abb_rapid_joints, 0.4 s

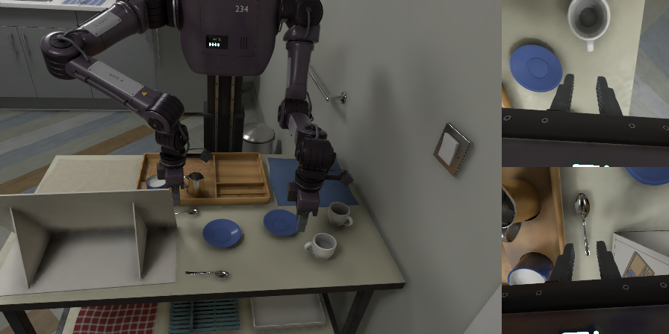R joints 74 40 -100 104 -73 -17 56, 407 -148 72, -1 0 -100, 99 11 -1, 29. L joints 24 -3 -3 83 -5 -107 -89, 562 178 122, 0 0 -100, 99 -13 0, 30. Torso joints 831. Base. Camera 1207 -46 758, -81 11 -58, 8 99 7
T_ROB_R: MoveAbsJ [73.9,39.7,-100.3,103.8,-72.8,-16.8,56.1], vmax, fine, tool0;
T_ROB_R: g_MoveTo 29.3;
T_ROB_L: MoveAbsJ [23.9,-3.0,-3.2,83.0,-4.6,-107.1,-88.8], vmax, fine, tool0;
T_ROB_L: g_MoveTo 29.8;
Set_torso [831.2];
Set_base [0.0,0.0,0.0];

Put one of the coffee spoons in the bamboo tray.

T_ROB_R: MoveAbsJ [71.3,36.9,-104.3,98.6,-66.8,-18.7,52.6], vmax, fine, tool0;
T_ROB_L: MoveAbsJ [23.9,-3.0,-3.2,83.1,-4.6,-107.2,-88.8], vmax, fine, tool0;
Set_base [0.0,-0.1,0.0];
